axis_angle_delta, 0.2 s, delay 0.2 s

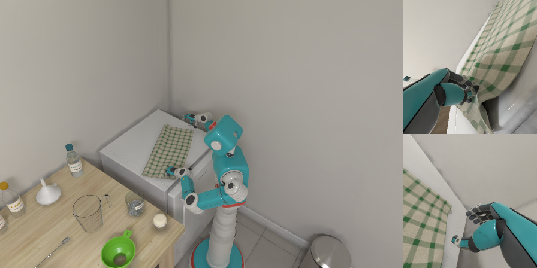R 155 -544 99, 32 -29 -90, 67 -60 43, 38, tips 10 7 82, 14 54 83, 3 55 82, -9 55 80, -18 57 72. L 297 -208 10, 24 -29 -93, -59 72 -38, 0, tips 9 -33 81, 15 -34 83, 3 -35 82, -8 -28 80, -18 -31 72. Camera 400 939 1322, -17 -73 -66, -98 18 5

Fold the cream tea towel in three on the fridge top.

right position: 0.0 0.0 0.0; gripper: 3.8; thumb: 0.0 0.0 0.0; ring: 0.0 0.0 0.0; little: 0.0 -0.1 0.0
left position: 1.8 -2.5 -0.1; rotation: 0.07 0.03 -1.00 3.2; thumb: 0.2 -0.7 -0.3; index: -0.2 0.6 -0.2; middle: 0.0 0.2 -0.1; ring: 0.0 -0.1 0.0; little: 0.0 0.0 0.0
